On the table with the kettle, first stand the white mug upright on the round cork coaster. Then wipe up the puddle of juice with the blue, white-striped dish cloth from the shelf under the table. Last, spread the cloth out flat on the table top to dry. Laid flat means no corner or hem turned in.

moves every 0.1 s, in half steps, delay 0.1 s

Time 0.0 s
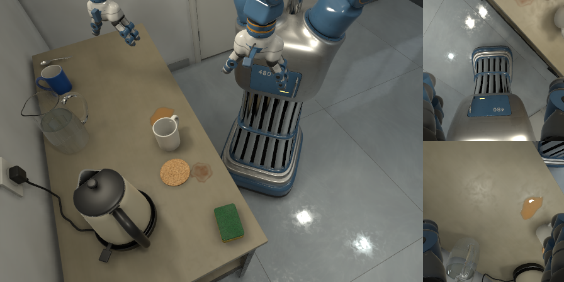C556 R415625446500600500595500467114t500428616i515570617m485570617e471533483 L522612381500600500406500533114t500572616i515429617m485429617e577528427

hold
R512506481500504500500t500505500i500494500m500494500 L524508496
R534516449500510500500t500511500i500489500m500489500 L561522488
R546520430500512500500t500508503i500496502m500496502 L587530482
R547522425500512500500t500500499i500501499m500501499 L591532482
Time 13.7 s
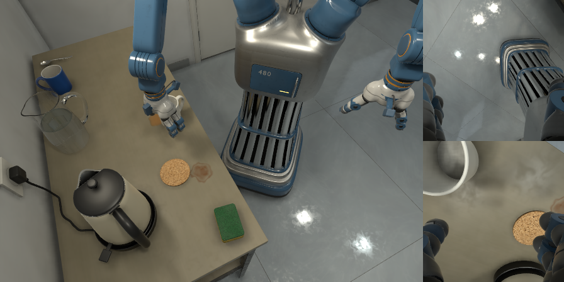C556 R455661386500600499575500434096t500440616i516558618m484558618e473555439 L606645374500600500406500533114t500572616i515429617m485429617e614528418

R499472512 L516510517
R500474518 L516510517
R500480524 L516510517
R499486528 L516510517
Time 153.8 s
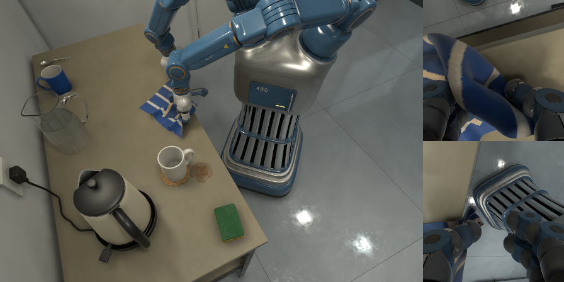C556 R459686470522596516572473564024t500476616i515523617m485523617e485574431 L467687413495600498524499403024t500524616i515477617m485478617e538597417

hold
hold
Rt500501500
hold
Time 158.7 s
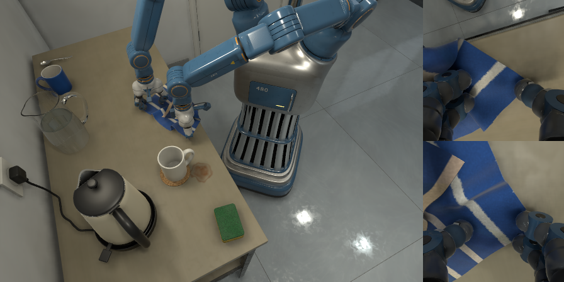C556 R434688429497600499402497481044t500466616i515533617m485533617e474568446 L470688399499600503522504403043t500534615i515468617m485467617e540604411

R506504501
Rt500498501 L500506502t500501501
R502506500 Lm499501500
Rt500497501
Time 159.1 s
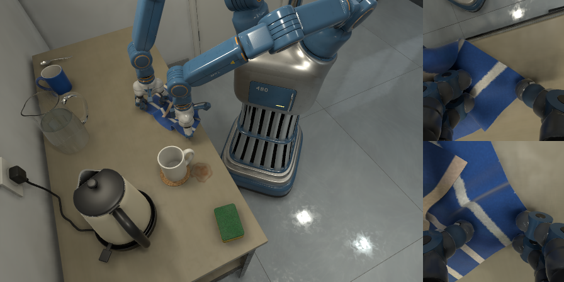C556 R435688429497600499402497481042t500468615i515533617m485533617e474568446 L470688399499600503522503403044t500535616i515468617m485467617e540604411

hold
Rt500496501 Lt500500501
hold
L500506502
Rt500496501
R502508500t500495501 L500508502m500499500
R502510500t500495502 L500510502
Lm501499500
hold
Rt500494502
hold
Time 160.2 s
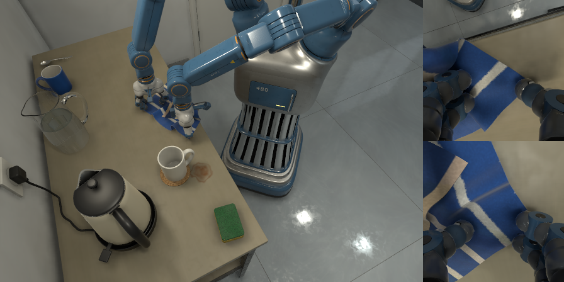C556 R435688429497600499402497481043t500467616i515533617m485533617e473568446 L470688399499600502522503403044t500534616i515468617m485467617e540604411

hold
R502512500500500498500t500493502 L500512502500500498500
R500512500502500496500 L500512502496500498500
R500512500502500496500 L500512502
Rt500493502 Lt500500499m499500500
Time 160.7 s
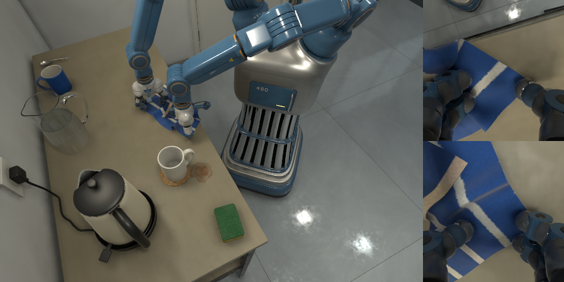C556 R435688429500600500402500481043t500467616i515532617m485533617e473569446 L470688400500600499523500403044t500534616i515468617m485468617e540603412

hold
Rm500500501
hold
Lt500499501
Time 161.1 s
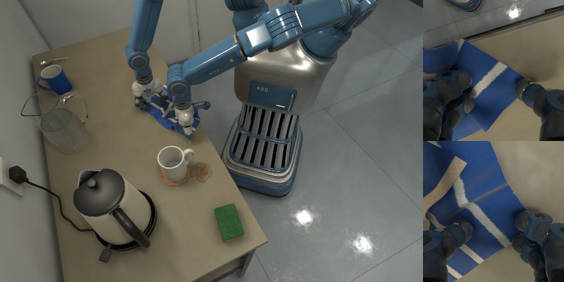C556 R435688429500600500402500481043t500466616i515532617m485532617e472569446 L470689400499600500522500403044t500535615i515468617m485468617e540603412

Rt500500501i500498501m500498501 Lt500499500i500502500m499501500
R504510502t500505500i500496500m500495500 Lt500494499i500505499m500505499
R504508502i500495500 Lt500489496i500510497m500509497
Rt500506500i500495500m500495500 L500508502t500487496i500511497m500511497
Rt500506500i500495500m500495500 Lt500489496i500509497
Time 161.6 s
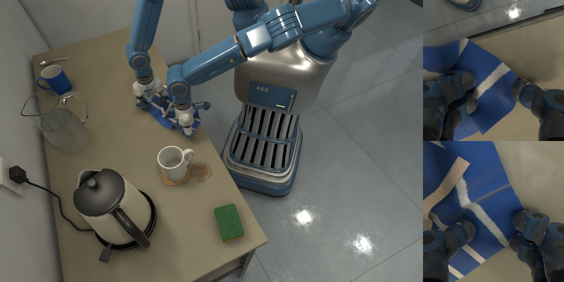C556 R435688429500600500402500481037t500469616i515529617m485529617e473569446 L470689399499600500522500403032t500528613i515473616m485473616e540604412

R498506500i500495500m500495500 Lt500493498i500507498m500507498
Rt500506500i500495500m500495500 L500504500t500495499i500506499m500506499
Rt500505500i500495500m500495500 L500504500
Rt500505500i500495500m500495500 L500506500t500497500i500504499m500504499
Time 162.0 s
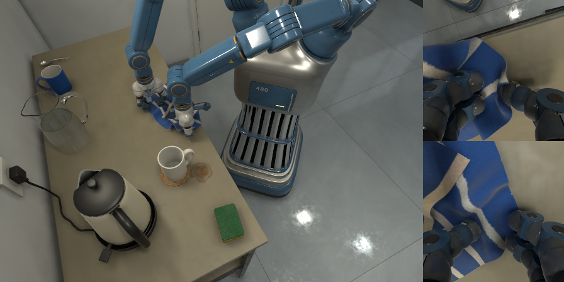C556 R435688429501600500402501481026t500475616i515524617m485524617e473569446 L470690400500600500522501403015t500519611i515482614m485480614e540604412

Rt500505500i500495500m500495500 Lt500497500i500504499m500504499
Rt500505500i500495500m500495500 L500508500
Rt500505500i500495500m500495500 Lt500498500i500503500m500503500
Rt500505500i500495500m500495500 Lm500503500
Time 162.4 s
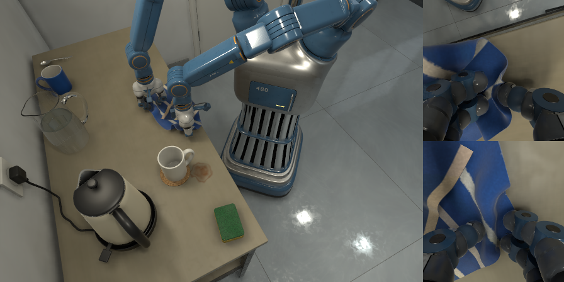C556 R435688429500600500402500481016t500480616i515519617m485519617e473569446 L470690400499600500523501403008t500515610i515485613m485484613e539604412

Rt500505500i500495500m500495500 Lt500499501i500502500
Rt500505500i500494503m500494503 L500508500t500499501i500502500m500502500
Rt500505500i500494503m500494503 Lt500498501m500502500
Rt500505500i500493501m500493501 L500508502i500502500
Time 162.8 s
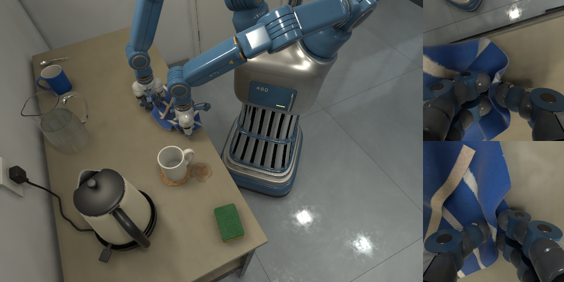C556 R435688429500600500402500481004t500486616i515512619m485512619e473569446 L470690399499600500523501403003t500513610i515488612m485487613e539605412

R502510502t500505500 L500510502t500499500m500502500
R502508502t500506500i500497499m500497499 Lt500499500i500502500m500502500
Rt500506500i500498499m500498499
Rt500506499i500498499m500498499
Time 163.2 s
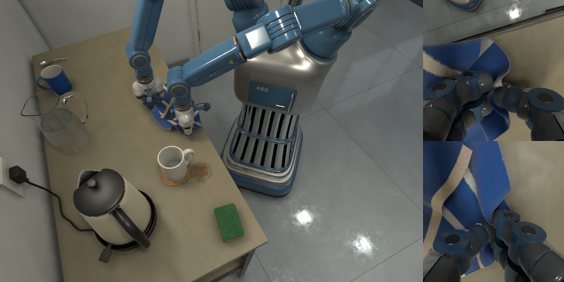C556 R435688429500600500402499481000t500490617i515507619m485507619e473568446 L470690400499600500523501403000t500511609i515490612m485490612e539605412

Rt500502499 Lt500500501i500501501m500501501
Rt500502498i500501500m500501500
Rt500508495i500496498m500496498 Lt500499501
Rt500514492i500491496m500491496 Li500501500m500501500
Rt500517488i500488493m500488493
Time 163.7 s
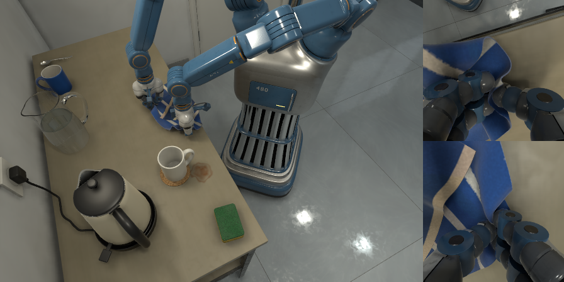C556 R435688429500600500402499481000t500492617i515508620m485508620e473568446 L470690400499600500523501403000t500510609i515492612m485491612e539605412

Lt500498500m500501500
Rt500515489i499488493m501488493 Li500502500
R498504500i498491494m502490494
Rt500512492m502492495 Lm500502500
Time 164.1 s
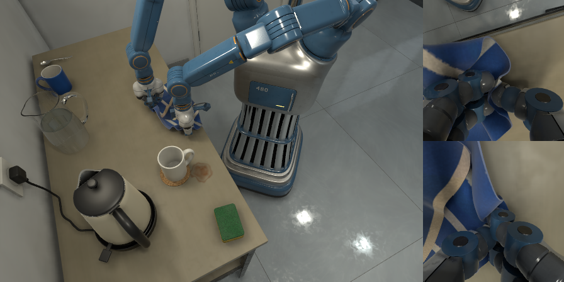C556 R435689429500600500402500481000t500498614i517502617m483502617e473569446 L470690400499600500523501403000t500509610i516492612m485491612e539604412

hold
Lt500498499
Li500502499
Lm500502499
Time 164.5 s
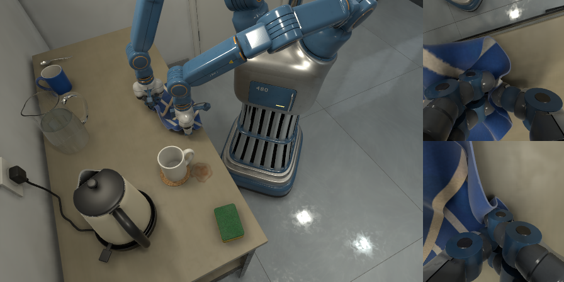C556 R435689429500600500402500481000t500500613i518500615m482500615e473569446 L470690400499600500523501403000t500509610i516492613m485492613e539604412

hold
hold
hold
hold
hold
hold
hold
Rm503494496
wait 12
R498498500 L502504500
Rt500509493 L502498500
R500496500 L500494500
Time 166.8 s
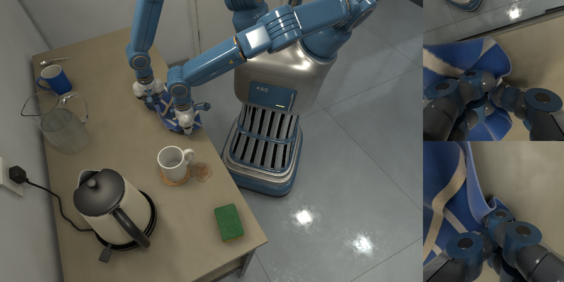C556 R435689429500600500402500481000t500500613i518499615m482499615e473569446 L470690400499600500522501403000t500509610i516492613m485492613e540604412

R502492500 L500492502
R502490500 L500490502t500498499
R500490500 L500488500
R500484500 L500482500
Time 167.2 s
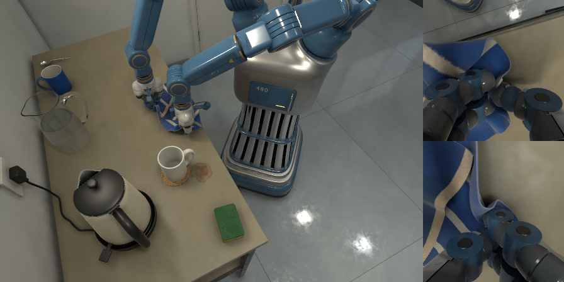C556 R435687429500600500402500481000t500500613i518499615m482499615e473568446 L470689400500600501523501403000t500509610i516492613m485492613e540603412

R500476500 L500474500
R500468502 L500468502
R500468502 L500468502
R502480500i497495497 L500480500
